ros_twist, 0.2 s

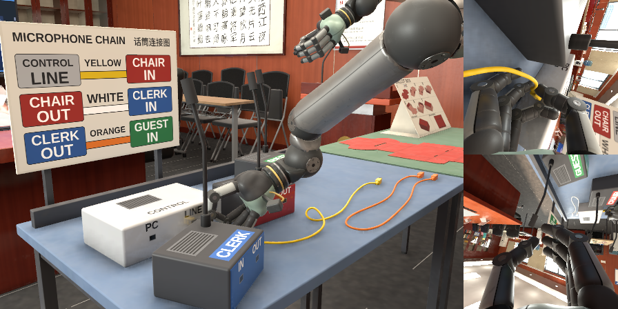R 690 -108 1158, 66 45 -60, -69 68 -25, 4, tips 0 -12 145, 23 10 147, 0 10 147, -23 10 147. L 685 466 828, 61 63 -47, 35 33 88, 0, tips 0 0 137, 23 -37 146, 0 -18 148, -23 20 112. Base. Camera 306 1112 1135, 44 -87 -22, -89 -45 0

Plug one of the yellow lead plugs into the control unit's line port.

right_twist: {linear: {x: 0.002, y: 0.000, z: -0.001}, angular: {x: 0.00, y: 0.00, z: 0.00}}
right_gripper: {position: 0.004}
right_thumb: {thumb_x: 0.000, thumb_y: 0.000, thumb_z: 0.000}
right_index: {index_x: 0.000, index_y: 0.000, index_z: 0.000}
right_middle: {middle_x: 0.000, middle_y: 0.000, middle_z: 0.000}
right_ring: {ring_x: 0.000, ring_y: 0.000, ring_z: 0.000}
left_twist: {linear: {x: -0.028, y: 0.007, z: 0.003}, angular: {x: 0.00, y: 0.00, z: 0.00}}
left_gripper: {position: 0.000}
left_thumb: {thumb_x: 0.000, thumb_y: -0.005, thumb_z: 0.006}
left_index: {index_x: 0.000, index_y: 0.000, index_z: 0.000}
left_middle: {middle_x: 0.000, middle_y: 0.000, middle_z: 0.000}
left_ring: {ring_x: 0.000, ring_y: 0.000, ring_z: 0.000}
cmd_vel: {linear: {x: 0.001, y: 0.000}, angular: {z: 0.00}}
